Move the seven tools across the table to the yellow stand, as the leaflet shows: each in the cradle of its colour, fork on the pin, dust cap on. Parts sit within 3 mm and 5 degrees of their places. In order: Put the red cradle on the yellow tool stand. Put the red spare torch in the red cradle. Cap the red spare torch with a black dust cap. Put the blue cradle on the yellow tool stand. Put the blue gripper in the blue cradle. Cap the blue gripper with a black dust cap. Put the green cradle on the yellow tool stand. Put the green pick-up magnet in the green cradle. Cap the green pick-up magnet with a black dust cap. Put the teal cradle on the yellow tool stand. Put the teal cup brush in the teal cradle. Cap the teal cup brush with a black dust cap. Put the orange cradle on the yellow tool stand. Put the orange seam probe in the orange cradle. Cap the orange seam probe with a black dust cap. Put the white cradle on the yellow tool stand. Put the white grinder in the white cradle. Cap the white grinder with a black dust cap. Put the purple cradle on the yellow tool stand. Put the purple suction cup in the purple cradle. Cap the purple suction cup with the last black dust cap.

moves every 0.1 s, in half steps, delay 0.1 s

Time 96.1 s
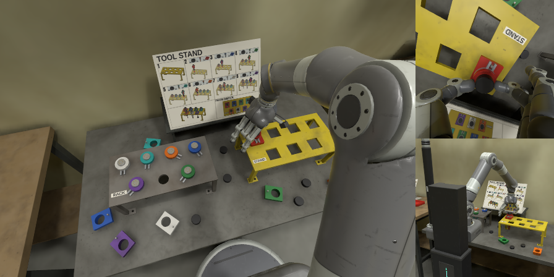C557 R546667362498600499421497438037t500469657i530594676m500529660r470595676e547541282

Rt500494501i500517491m500506500r500517491
R500500500t500493501i500521488m500504500r500523486
Ri500515490m500501500r500517488
Rt500498500i500512492r500510492
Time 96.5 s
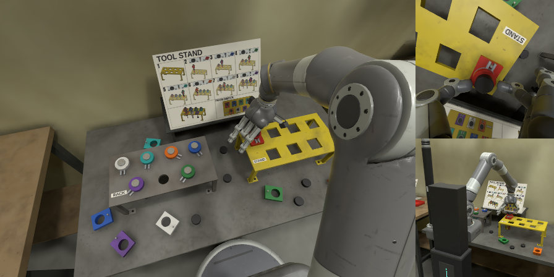C557 R546667362498600499421498438049t500463658i530612666m500535660r470615665e547541282

Rt500501500i500509493r500505496
R500500500t500502500i500507495r500503497
Rr500505496
Ri500502498r500505496
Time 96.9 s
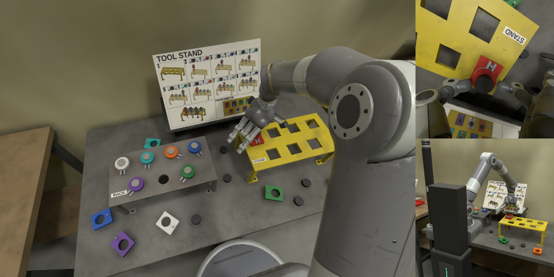C557 R546667362498600499421497438049t500463658i530623658m500535660r470618662e547541282

Rr500504497
R500488500r500505496
R497470501
R489452495
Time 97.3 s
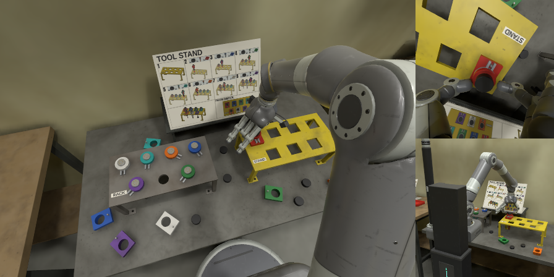C557 R546665362498600499421498438048t500463658i530624657m500535660r470623659e547541281

R480442485500502500500
R465446474500508500500
R453458469498516499500
R445470465498520499500
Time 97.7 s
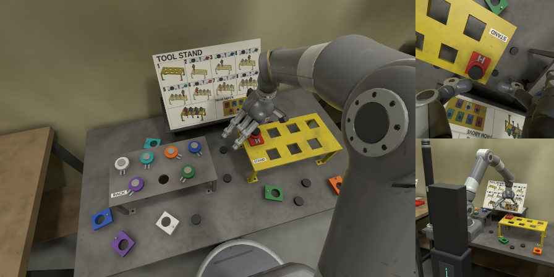C557 R540653358498600499419498442048t500463658i530624657m500535660r470625657e545535274

R443480465499520497500
R447482466501518498500
R453484469500516500500
R463488475498512499500
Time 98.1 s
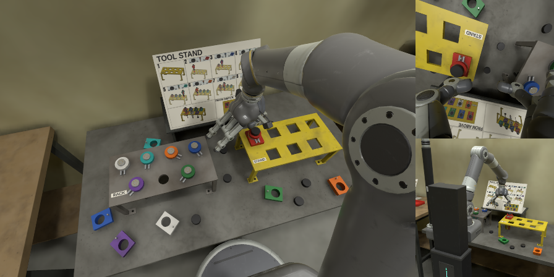C557 R528648351499600500411499455048t500463658i530624657m500535660r470625657e540531266

R475492483498508499500
R486496492
R497498497499502502500
R500500500
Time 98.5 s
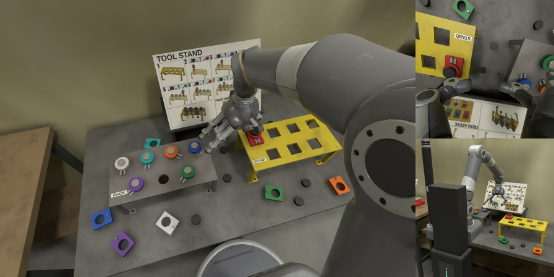C557 R523647347499600499409499460048t500463658i530624657m500535660r470625657e538529263

R500500500500500500500
hold
R500500500
Rt500496505i500497503m500504505r500497503
Rt500482515i500488510m500519515r500487510
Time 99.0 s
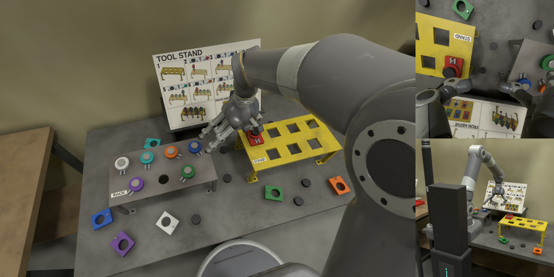C557 R523647347499600499408499460048t500463658i530624657m500535660r470625657e538529263

Rt500464520i500476517m500540519r500475517
Rt500451513i500474516m500543513r500475516
Ri500478512m500536504r500477512
Ri500486506
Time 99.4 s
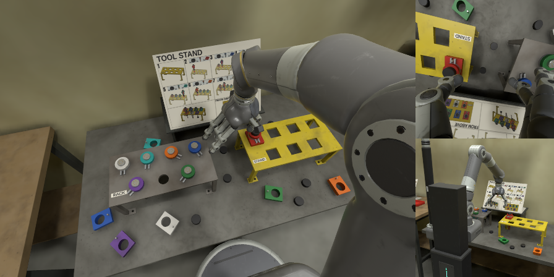C557 R523647347499600499408499460100t500440675i530609669m500563678r470608669e538529263

Rt500490498m500509499
hold
R498500499t500501500i500496501m500498500r500497501
R485500494500504500500t500511500i500489501m500489500r500489500
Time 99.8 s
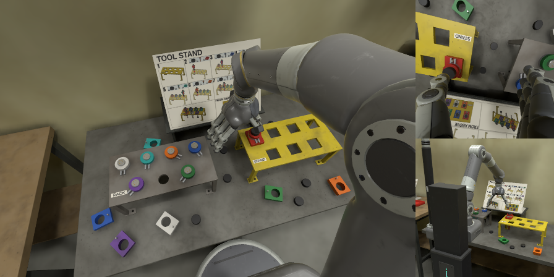C557 R523647347499600499408499460152t500408676i530591678m500591678r470591678e538529263

R467500486500512500500i500487500m500488500r500488500
R446500474500520500500t500510499i500489499m500490499r500490499
R427500467500526500500t500507499i500490499m500490499r500490499
R417498464500528500500t500506500i500489500m500489500r500489500
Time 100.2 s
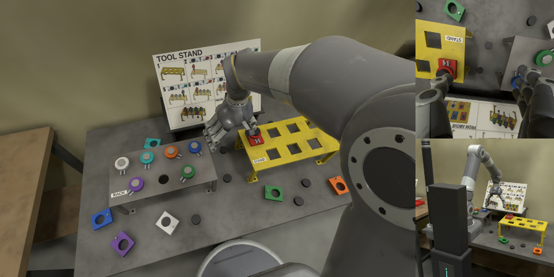C557 R516647344499600499405499468136t500419677i530577678m500578678r470578678e535528261

R417498464500530500500t500506500i500488500m500488500r500488500
R417500464500530500500t500507499i500488500m500488500r500488500
R418498467499528502500t500508499i500488500m500488500r500488500
R418498467499528502500t500508499i500488500m500488500r500488500
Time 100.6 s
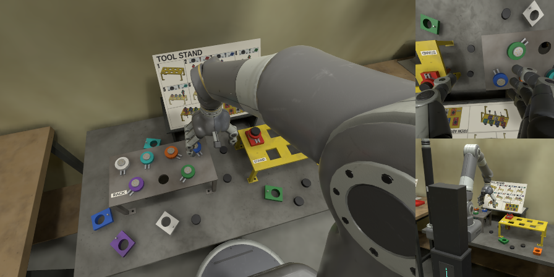C557 R497647336500600500400500491115t500426676i530564678m500565678r470565678e530527257

R419500465500530500500t500509500i500495500m500489500r500489500
R418502463500530500500t500509500i500495500m500495500r500495500
R418500463499528502500t500510500i500496500m500496500r500496500
R420498463499528502500t500511500
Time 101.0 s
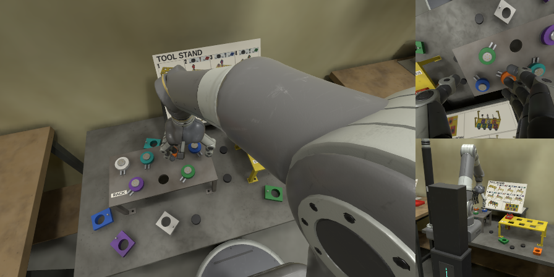C557 R479647328500600500401500514094t500435676i530555678m500552678r470552678e523528255

R420498463500530500500t500501500i500499500
R418500463500530500500t500503500i500497500m500497500r500497500
R419502461499528502500t500504500i500499500m500499500r500499500
R421500461499528502500t500503500m500499500r500499500
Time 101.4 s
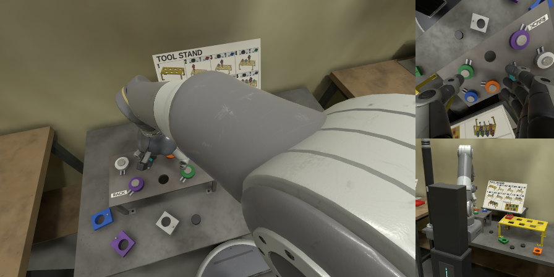C557 R460647320500600500407500537085t500442676i530551678m500550678r470550678e516529254

R423500462500530500500m500501500r500501500
R418500463500530500500t500501500i500499500m500501500r500500499e457514488
R416500462501528503500t500503500i500501500r500501500
R416500462501528503500i500501500
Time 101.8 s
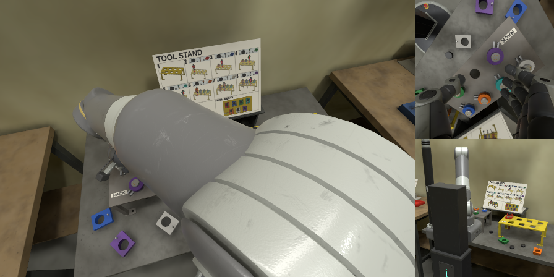C557 R442647311500600500418500558082t500445676i530550678m500550678r470550678e507532253

R418498463500530500500t500502500i500501500
R418500463500530500500
R417500464499528502500
R417500464499528502500
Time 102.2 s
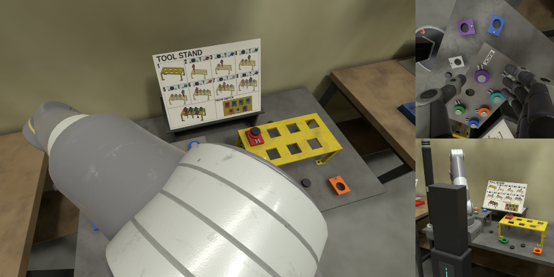C557 R423647302500600500434500575080t500447676i530551678m500550678r470551678e497537251

R416500464500528500500
R417502464502524501500
R421508466501518503500
R431528468499510502500
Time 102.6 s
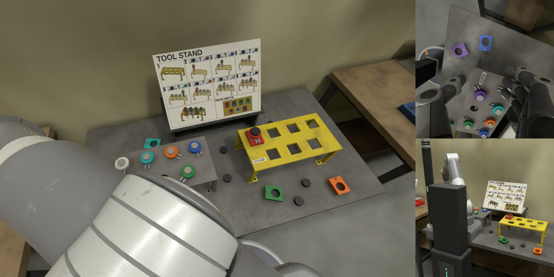C557 R406647295500600500449500586080t500447676i530551678m500550678r470551678e485544249

R441552470
R459574478
R481584488
R496588494
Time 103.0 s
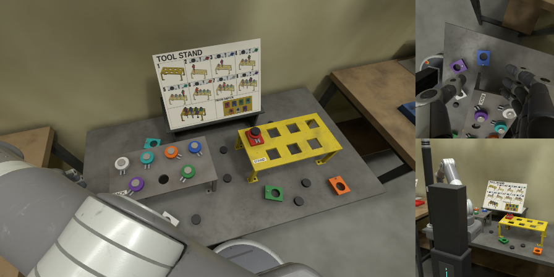C557 R391658288501600500455500589080t500447676i530551678m500550678r470551678e475554249

R505590498
R508590497
R507588494
R504580495
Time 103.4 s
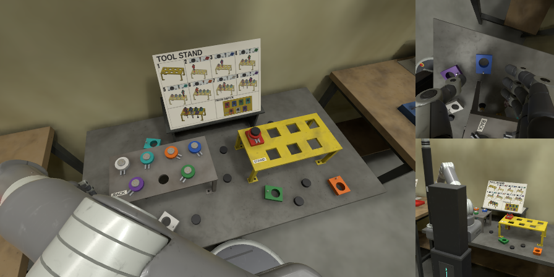C557 R391678287500600500455500589080t500447676i530551678m500550678r470551678e470561251

R503568497
R502550501
R502536501
R503518499
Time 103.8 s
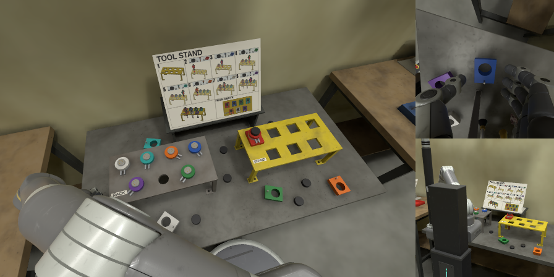C557 R392692286500600500455500589080t500447676i530551678m500550678r470551678e466568253

R501506498
R500498500
hold
hold
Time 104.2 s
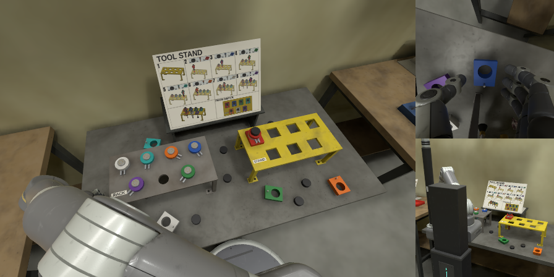C557 R392696286499600500455500589080t500447676i530551678m500550678r470551678e465569253

R500504500
R500508500
R498514499
R498518499500502500500
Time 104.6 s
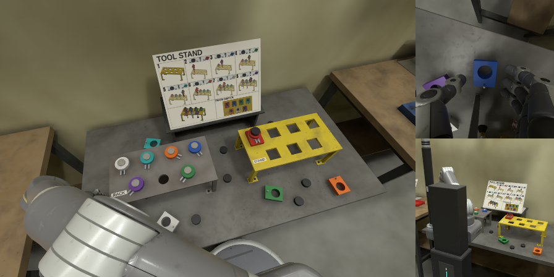C557 R392697286500600500455500589080t500447676i530551678m500550678r470551678e465570253

R498520499
R500520500
R501518498
R501514498
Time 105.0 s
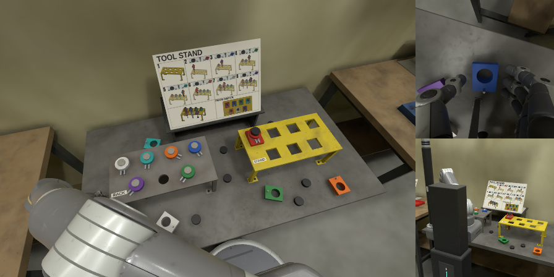C557 R391702286500600500456500590080t500447676i530551678m500550678r470551678e464573254

R501512498
R502508501
R502504501
hold
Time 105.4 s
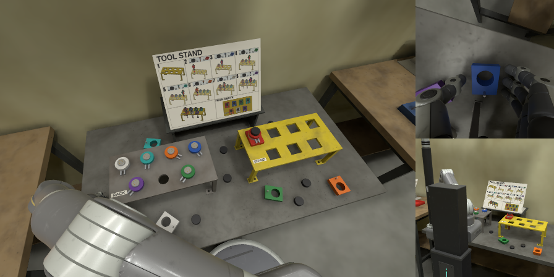C557 R391704286500600500456500590080t500447676i530551678m500550678r470551678e463574254

hold
Rt500504500i500496500m500496500r500496500
Rt500512500i500488500m500488500r500488500
Rt500512500i500488500m500488500r500488500
Rt500512500i500488500m500488500r500488500
R500500500t500501500i500499500m500499500r500499500
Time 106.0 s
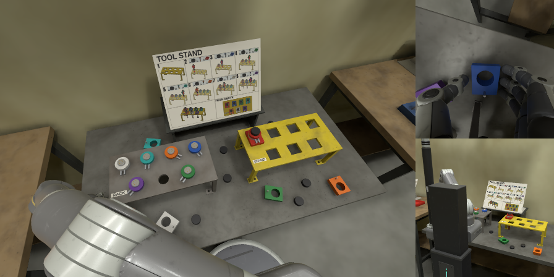C557 R391704286500600500456500590064t500455676i530542678m500542678r470542678e463574254

Rt500506499i500497500m500496500r500497500
Rt500512498i500495499m500494499r500495499
Rt500517496i500491498m500491498r500491498
hold
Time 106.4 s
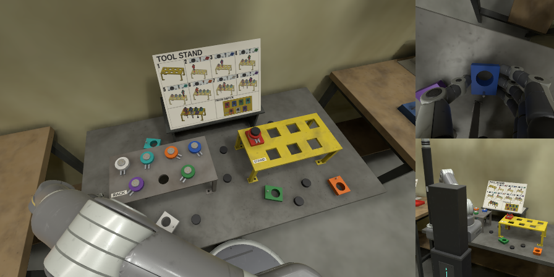C557 R391704286500600500456500590054t500460676i530538678m500538678r470538678e463574254

Rt500516496i500491498m500490498r500491498
Ri500491499
Rr500491499
hold
R500496500
R500476500
R500452500
R500424500
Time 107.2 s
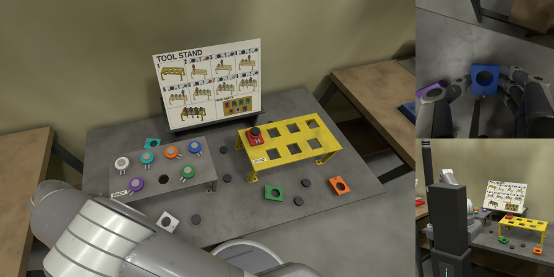C557 R391703286500600500456500590053t500461676i530537678m500537678r470537678e464573254

R497402501
R499396502
R500398500
R498398499
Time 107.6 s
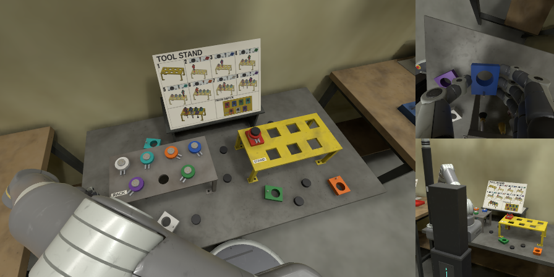C557 R391682286499600500456499590053t500461675i530537678m500537678r470537678e469563251

R500396500
R515400506
R533412514500504500500
R558436527500516500500
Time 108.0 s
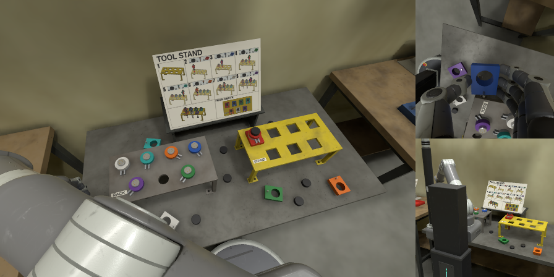C557 R392660286499600501456499590053t500461675i530537678m500537678r470537678e476553248

R578460536499528497500
R589482541499532497500
R592496540498532499500
R596500541500532500500
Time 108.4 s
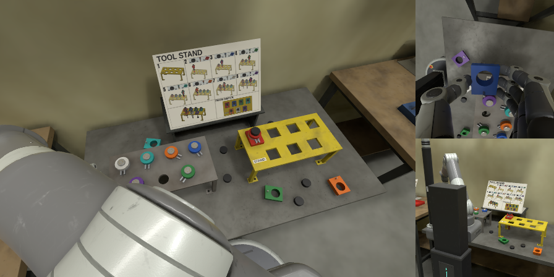C557 R405650292499600501469499595053t500461675i530537678m500537678r470537678e487542247

R596498541501532498500
R592498540501532498500
R588500538498532499500
R589498541498532499500
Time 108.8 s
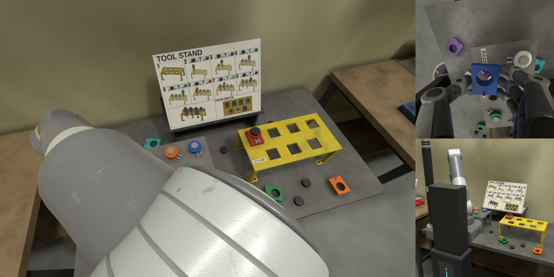C557 R426650302499600501494499600053t500461675i530537678m500537678r470537678e498535247

R590496543501532498500
R591498541501532498500e528484497
R593500542500532500500
R591502541500532500500
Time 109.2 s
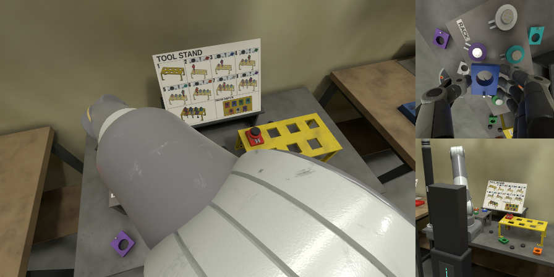C557 R449650312499600501522499597053t500461675i530537678m500537678r470537678e506531247

R593502542501532498500
R592500540501532498500
R589500536500530500500
R588500538500530500500
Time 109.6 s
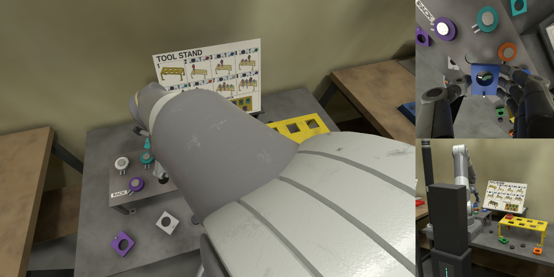C557 R470650322500600501546499589053t500461675i530537678m500537678r470537678e512528248

R589498541499532497500
R591498541499532497500
R593500542500532500500
R591500541500532500500
